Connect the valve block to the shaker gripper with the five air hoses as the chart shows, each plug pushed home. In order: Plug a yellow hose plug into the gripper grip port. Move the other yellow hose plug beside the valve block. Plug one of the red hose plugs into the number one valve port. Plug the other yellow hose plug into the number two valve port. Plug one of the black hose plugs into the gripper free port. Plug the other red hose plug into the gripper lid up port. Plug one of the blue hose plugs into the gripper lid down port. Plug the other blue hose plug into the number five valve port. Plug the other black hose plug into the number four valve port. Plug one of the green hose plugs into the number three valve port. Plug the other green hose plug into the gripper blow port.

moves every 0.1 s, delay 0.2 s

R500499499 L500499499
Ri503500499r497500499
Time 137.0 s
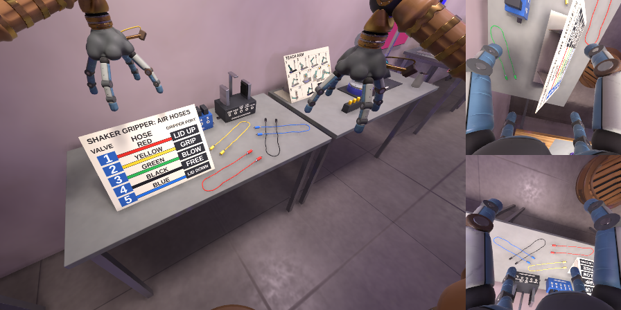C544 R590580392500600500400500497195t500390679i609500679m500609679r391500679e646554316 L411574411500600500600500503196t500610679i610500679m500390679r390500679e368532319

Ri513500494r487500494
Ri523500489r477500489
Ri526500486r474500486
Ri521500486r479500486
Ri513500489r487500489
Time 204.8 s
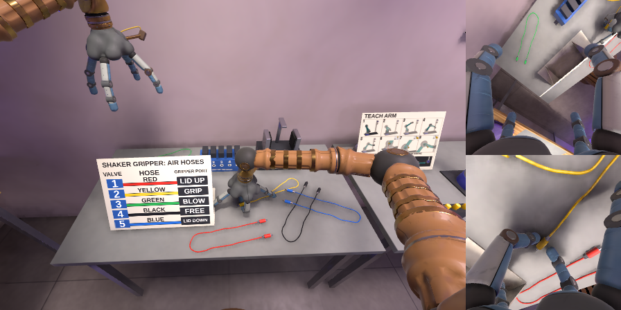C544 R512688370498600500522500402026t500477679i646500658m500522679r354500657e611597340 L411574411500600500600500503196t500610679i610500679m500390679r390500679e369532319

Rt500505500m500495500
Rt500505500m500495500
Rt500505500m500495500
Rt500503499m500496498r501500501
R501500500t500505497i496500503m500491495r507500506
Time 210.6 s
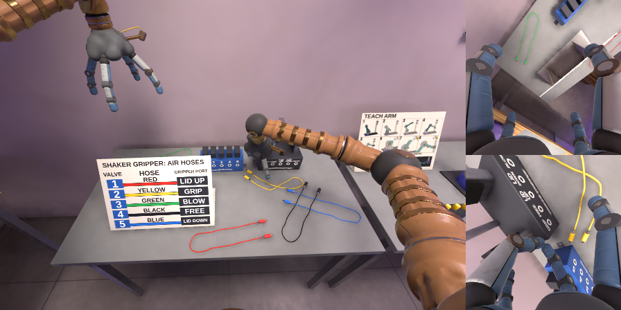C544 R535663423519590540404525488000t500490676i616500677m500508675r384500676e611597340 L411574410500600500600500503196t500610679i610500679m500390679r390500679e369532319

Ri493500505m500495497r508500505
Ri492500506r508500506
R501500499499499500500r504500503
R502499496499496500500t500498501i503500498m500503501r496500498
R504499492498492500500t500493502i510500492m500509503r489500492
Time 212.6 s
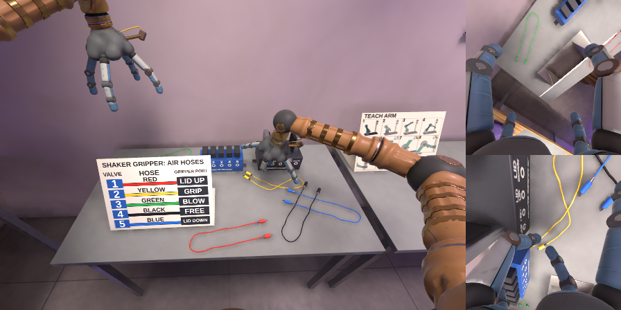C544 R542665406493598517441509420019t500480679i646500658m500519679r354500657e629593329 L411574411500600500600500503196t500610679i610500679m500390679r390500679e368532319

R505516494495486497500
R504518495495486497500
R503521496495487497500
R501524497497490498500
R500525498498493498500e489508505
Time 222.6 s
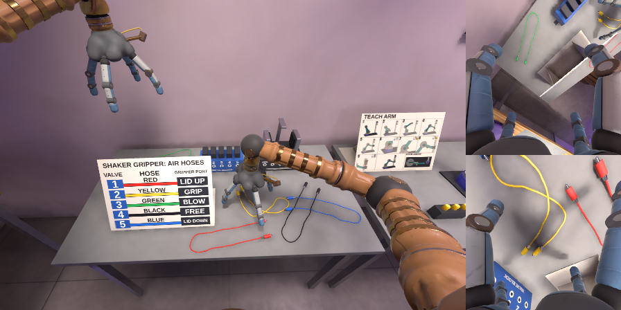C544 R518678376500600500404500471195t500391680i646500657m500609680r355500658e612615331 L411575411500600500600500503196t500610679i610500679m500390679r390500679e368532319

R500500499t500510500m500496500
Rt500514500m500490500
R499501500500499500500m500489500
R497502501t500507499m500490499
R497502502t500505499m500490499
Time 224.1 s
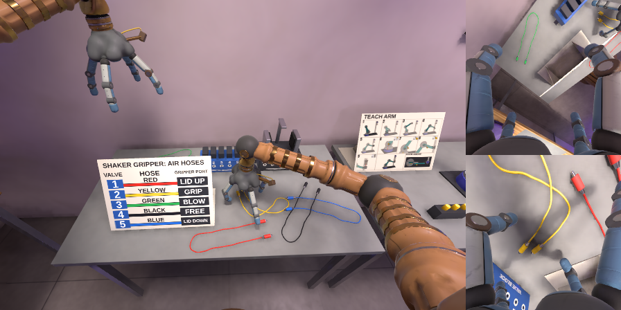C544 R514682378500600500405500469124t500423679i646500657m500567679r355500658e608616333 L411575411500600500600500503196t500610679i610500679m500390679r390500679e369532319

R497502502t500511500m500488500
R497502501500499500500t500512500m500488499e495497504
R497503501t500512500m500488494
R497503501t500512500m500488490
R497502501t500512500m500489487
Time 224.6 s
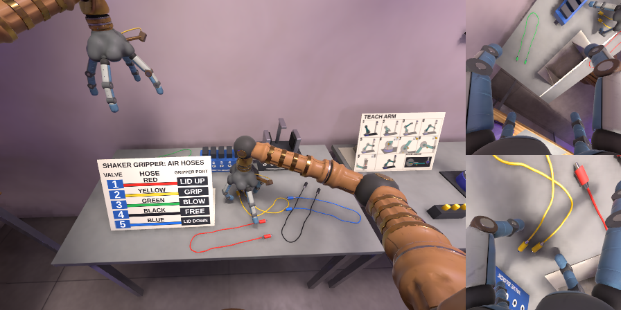C544 R512683380500600499405500468089t500439679i646500657m500548678r355500658e606616334 L411575411500600500600500503196t500610679i610500679m500390679r390500679e369532319

R498501501t500512497m500488490
R498501501t500512491m500489494
Rt500510489m500489498
Rt500511488m500494499
R500499499t500511493m500494500
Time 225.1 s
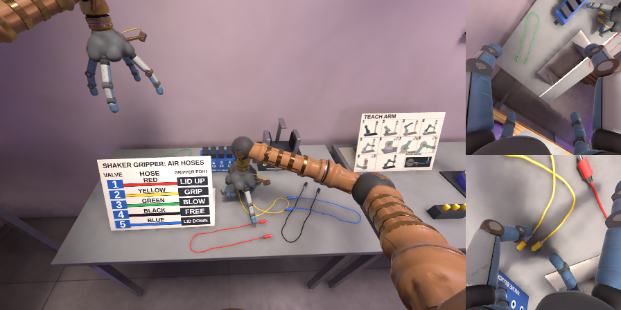C544 R510685381500600499405500468050t500460672i646500657m500529663r355500658e604616335 L411575411500600500600500503196t500610679i610500679m500390679r390500679e369532319

Rt500509496
Rt500506499
Rt500504499
Rt500504500
R501499499t500501500m500500499
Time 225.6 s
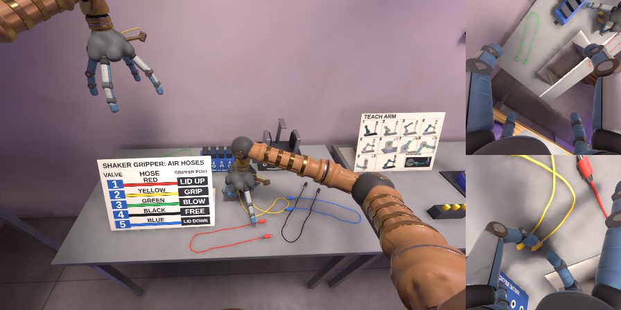C544 R510685381500600499405500468029t500474663i646500657m500522663r355500658e604616335 L411575411500600500600500503196t500610679i610500679m500390679r390500679e369532319

Rt500502499i498500502m500497498r501500501
Rt500502500i499500500m500500499r499500499
Rm500501500
Ri501500499r499500499
R502499499500499500500t500498500i503500497m500503501
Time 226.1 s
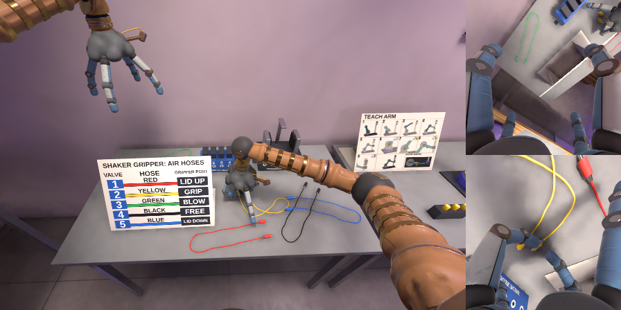C544 R510685381500600499405500468024t500477663i644500659m500521662r355500658e604616335 L411575411500600500600500503196t500610679i610500679m500390679r390500679e368532319

R506499500t500492500i503500497m500509500
R511499501t500488502i505500496m500513503
R517500501500499500500t500489503i505500496m500511503
R521500502501498500500t500494502
R521500502i502500498
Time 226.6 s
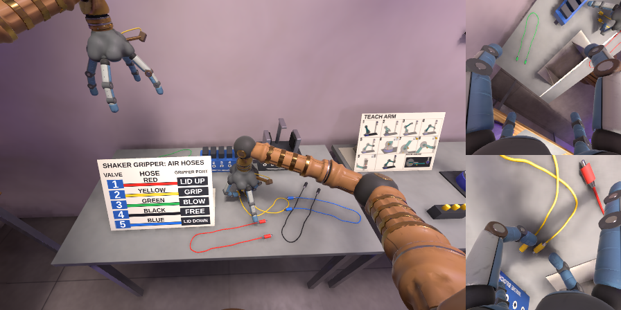C544 R513685381500600499406500467044t500468664i643500661m500531664r354500657e606616334 L411575411500600500600500503196t500610679i610500679m500390679r390500679e369532319

R518500501500498500500
R513501500
R509502500500498500500
R505504500
R503507500
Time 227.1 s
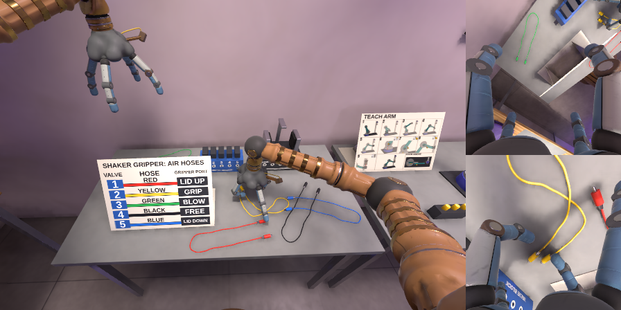C544 R522685383500600500407500463051t500464665i646500658m500535665r354500657e613616330 L411575411500600500600500503196t500610679i610500679m500390679r390500679e368532319

R502508499e498501501
R501508499
R501505499
hold
hold
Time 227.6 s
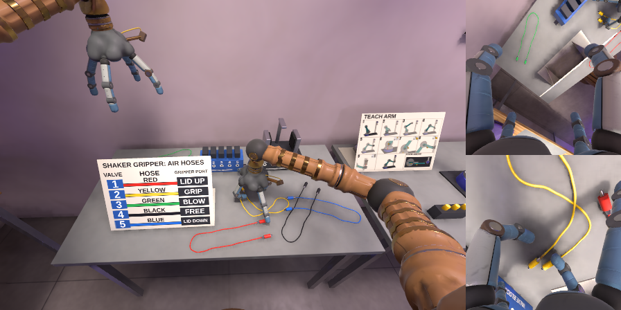C544 R523689383500600500407500463051t500464665i646500658m500535665r354500657e614617330 L411574411500600500600500503196t500610679i610500679m500390679r390500679e368532319

hold
R500499499501500498500
R499499498501500496500
R499500498502500494500
R499500499503500493500
R499500499503500492500
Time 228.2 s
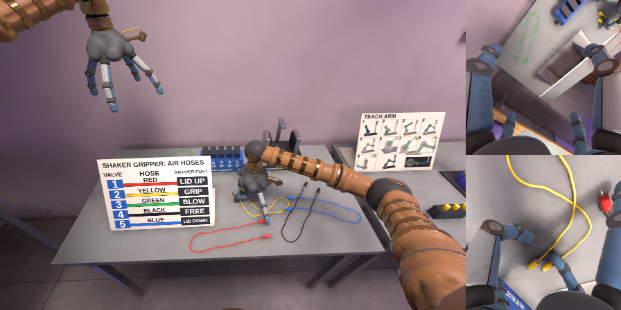C544 R523689383503600501407503463051t500464665i646500658m500535665r354500657e612616331 L411574411500600500600500503196t500610679i610500679m500390679r390500679e368532319

R500500499503500492500
R499501498502500492500
R499501498502500492500
R499500499502500493500
R500499499502500495500
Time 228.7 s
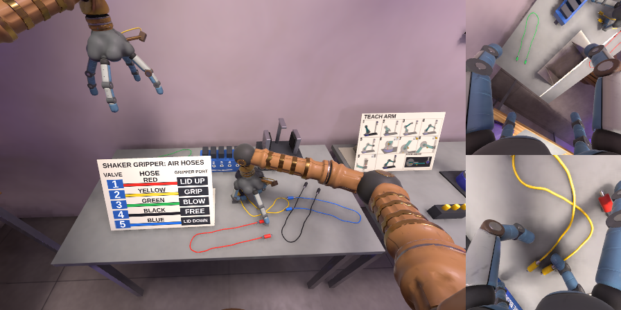C544 R523690382517598506409518463051t500464665i646500658m500535665r354500657e606614335 L411574411500600500600500503196t500610679i610500679m500390679r390500679e369532319

hold
hold
Rm500501500
hold
hold
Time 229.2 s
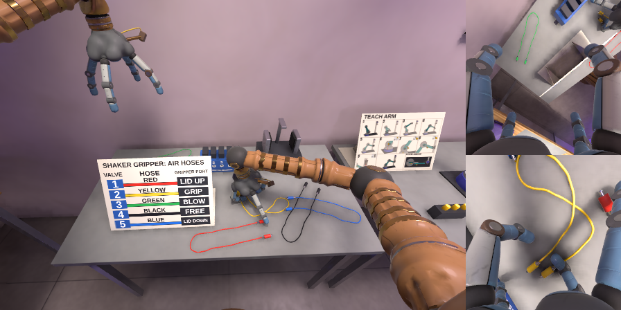C544 R523690382525597508410526464051t500464665i646500658m500535665r354500657e602612338 L411574411500600500600500503196t500610679i610500679m500390679r390500679e369532319

hold
R503500497
R506500495
R511500493
R514499490
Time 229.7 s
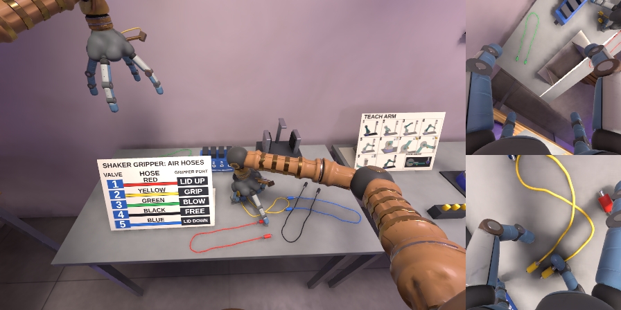C544 R523690382525597508410526464052t500464665i646500658m500536665r354500657e603612338 L411575411500600500600500503196t500610679i610500679m500390679r390500679e369532319

R515499489
R515499489
R515498489
R515499489m501500501
R515500489
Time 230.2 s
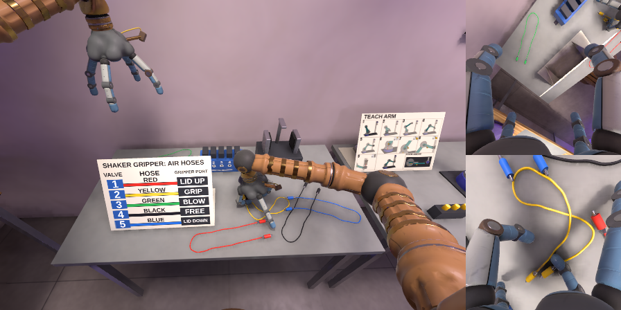C544 R531690377524597508410526464052t500464665i646500658m500536665r354500657e612613333 L411574411500600500600500503196t500610679i610500679m500390679r390500679e368532319

R514500489
R513500491
R509499493
R505499496
hold
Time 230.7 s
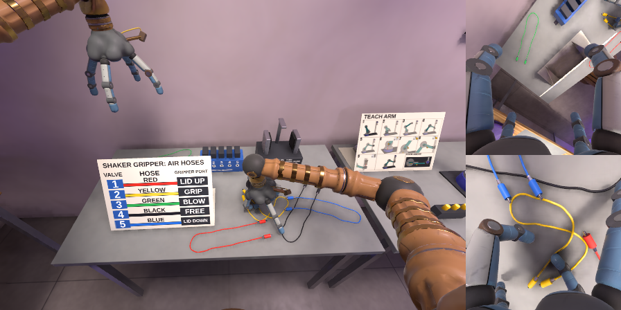C544 R537690372524597508410526464052t500464665i646500658m500535666r354500657e618614329 L411574411500600500600500503196t500610679i610500679m500390679r390500679e368532319

hold
Rm500500499
hold
R500499499
R497495502500503502500
R493490505500506504500
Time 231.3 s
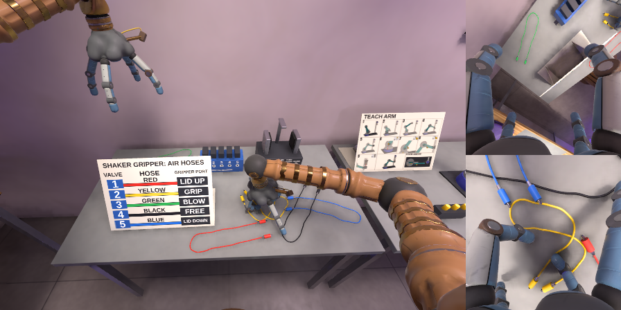C544 R539690371525597508410526464052t500464665i646500658m500536665r354500657e619614328 L411574411500600500600500503196t500610679i610500679m500390679r390500679e369532319

R488489510500509505500
R483491514499512507500
R479495516499514508500
R478499517500514508500
R476501520500513507500
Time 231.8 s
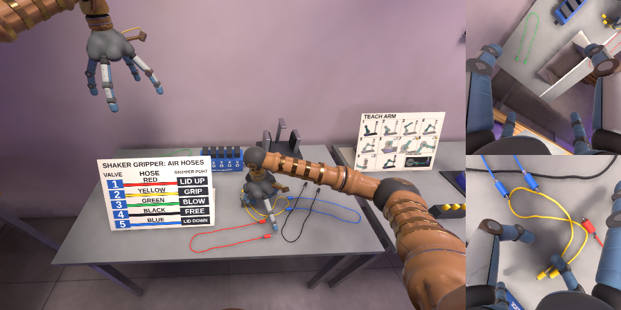C544 R533686376518598504405518476052t500464665i646500658m500536665r354500657e615616329 L411574411500600500600500503196t500610679i610500679m500390679r390500679e368532319

R475501521500514507500
R479501516501514507500
R485501510501513507500
R493504505501508505500
R499508501501503503500e499503498
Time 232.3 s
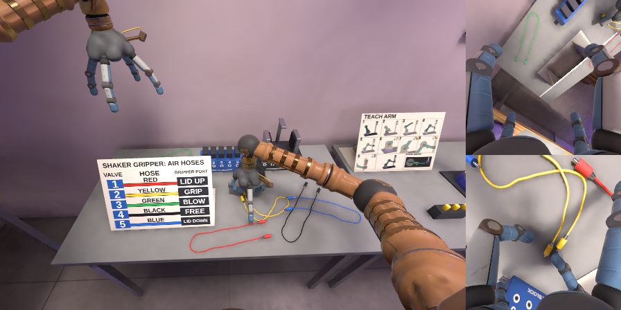C544 R519686386505600500400505503052t500464665i646500658m500536665r354500657e605621332 L411575411500600500600500503196t500610679i610500679m500390679r390500679e369532319

R501506499
hold
hold
hold
hold
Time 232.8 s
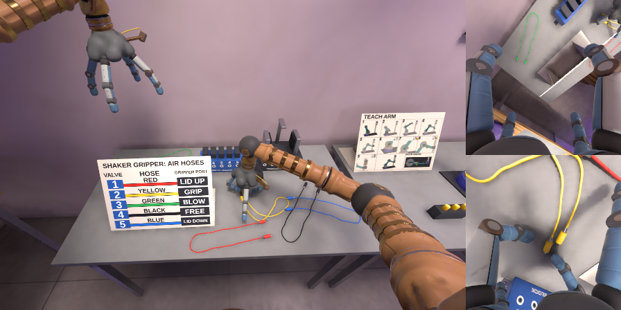C544 R517689388500600500401500511052t500464665i646500658m500536665r354500657e605623330 L411575411500600500600500503196t500610679i610500679m500390679r390500679e368533319

hold
hold
hold
hold
hold
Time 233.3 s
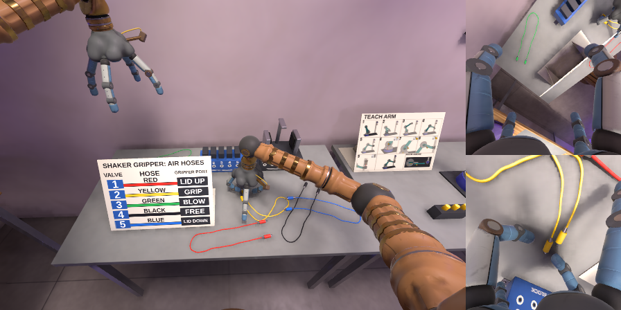C544 R517689388500600500401500511052t500464665i646500658m500536665r354500657e605623330 L411575411500600500600500503196t500610679i610500679m500390679r390500679e368533319

hold
R501503499
R501506499
R501507500
R501506500
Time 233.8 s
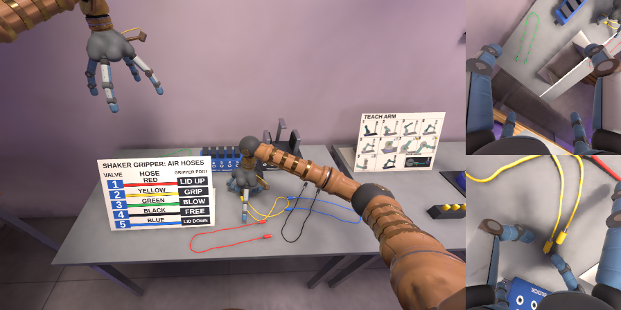C544 R517690388500600500401500511052t500464665i646500658m500536665r354500657e605623330 L411575411500600500600500503196t500610679i610500679m500390679r390500679e368532319

R501504500
hold
hold
hold
R502499499t500505498m500494498
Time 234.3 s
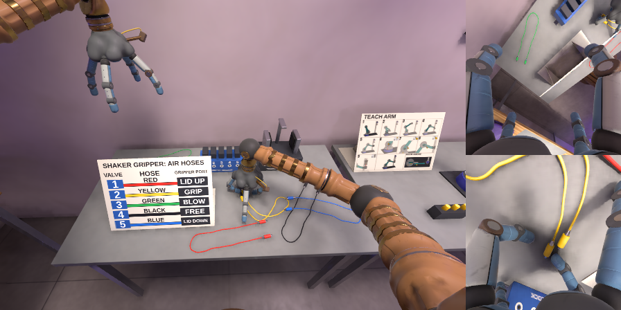C544 R517692388500600500401500511052t500464665i646500658m500536665r354500657e604625330 L411575411500600500600500503196t500610679i610500679m500390679r390500679e368532319

R504500499500499500500t500511498m500489498
R506500499500497500500t500511498m500489498
R507500499500497500500m500494499
R508500499500497500500m500494499
R509500498500496500500t500502500m500496500
R508500498500496500500t500502499m500499499r501500501
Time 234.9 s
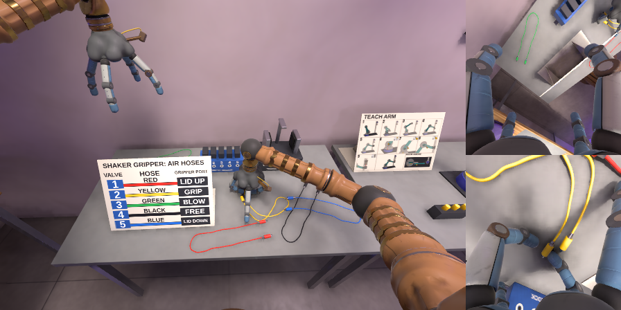C544 R519693388500600500400500508030t500476663i646500658m500525663r354500657e606624329 L411575411500600500600500503196t500610679i610500679m500390679r390500679e368532319

R507500498500497500500t500505498i495500504m500497497r505500504
R506499499500498500500t500505498i493500506m500495497r507500506
R504499499500498500500t500504498i492500506r508500506
Ri492500506r508500506
Rt500497502i507500494m500503503r494500495
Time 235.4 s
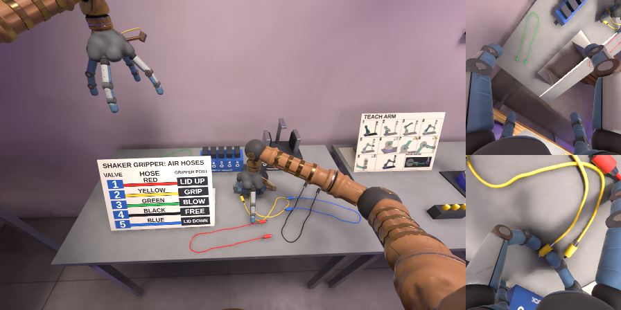C544 R523693388500600500400500502020t500481661i642500661m500520661r358500661e609624328 L411575411500600500600500503196t500610679i610500679m500390679r390500679e368533319

hold
hold
Rm500501501
R501500499
R501501499
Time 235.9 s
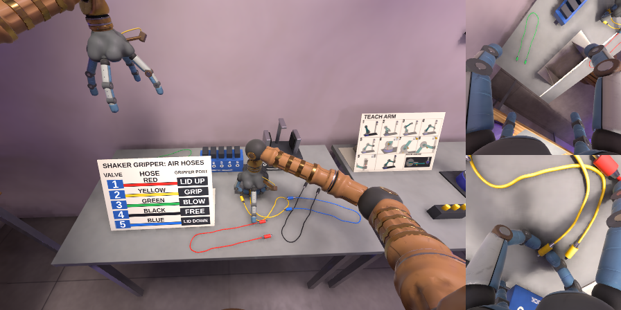C544 R523693388500600500400500501022t500479663i645500658m500521663r355500659e609624328 L411575411500600500600500503196t500610679i610500679m500390679r390500679e368533319

R500501500
R501502500
R501502499
R501499499
hold
